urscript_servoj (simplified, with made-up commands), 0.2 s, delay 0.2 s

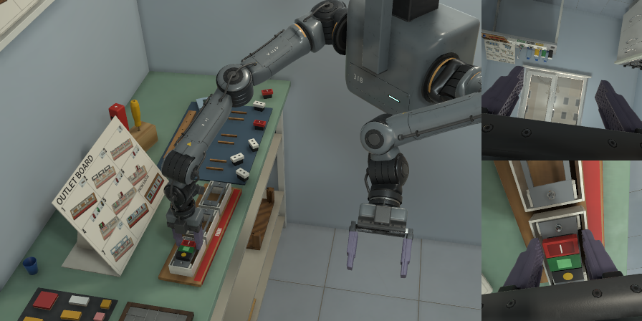R joints 77 9 -109 35 -68 9 82, 619 -189 67, -1 -1 -100, -62 78 0, 52. L joints 143 47 -147 129 -81 -39 -156, 512 431 420, 66 56 -50, -64 77 0, 94. Torso joints 602. Base. Camera 1185 1031 1403, -42 -66 -62, -82 57 -7
right: servoj([1.3386, 0.1487, -1.9000, 0.6130, -1.1873, 0.1497, 1.4296])
right: rq_move(115)
left: servoj([2.4926, 0.8166, -2.5682, 2.2510, -1.4074, -0.6787, -2.7188])
left: rq_move(0)
set_torso([0.602])
set_base([0.000, 0.000, 0.0000])

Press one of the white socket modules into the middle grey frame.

right: servoj([1.3380, 0.1532, -1.8986, 0.6186, -1.1864, 0.1466, 1.4307])
set_base([0.000, 0.000, -0.0003])
